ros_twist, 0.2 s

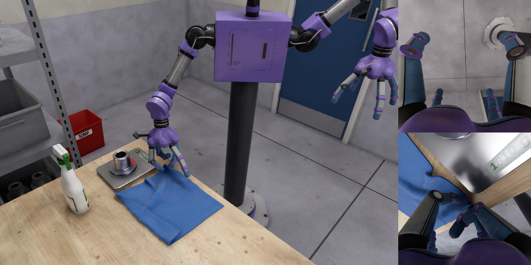R 551 -362 23, 25 7 -97, -70 70 -13, 24, tips 0 -21 176, -25 0 113, -1 22 180, -140 0 160. L 444 406 299, 0 0 -100, 0 -100 0, 195, tips 0 110 179, 110 0 179, 0 -110 179, -110 0 179. Camera 1447 -177 816, -82 -4 -57, -5 100 0

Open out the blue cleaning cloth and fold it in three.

right_twist: {linear: {x: 0.000, y: 0.000, z: 0.000}, angular: {x: 0.00, y: 0.00, z: 0.00}}
right_gripper: {position: 0.029}
right_thumb: {thumb_x: 0.000, thumb_y: 0.000, thumb_z: 0.000}
right_index: {index_x: 0.000, index_y: 0.000, index_z: 0.000}
right_middle: {middle_x: -0.006, middle_y: 0.020, middle_z: 0.008}
right_ring: {ring_x: 0.000, ring_y: 0.000, ring_z: 0.000}
left_twist: {linear: {x: 0.000, y: 0.000, z: 0.000}, angular: {x: 0.00, y: 0.00, z: 0.00}}
left_gripper: {position: 0.195}
left_thumb: {thumb_x: 0.000, thumb_y: 0.000, thumb_z: 0.000}
left_index: {index_x: 0.000, index_y: 0.000, index_z: 0.000}
left_middle: {middle_x: 0.000, middle_y: 0.000, middle_z: 0.000}
left_ring: {ring_x: 0.000, ring_y: 0.000, ring_z: 0.000}
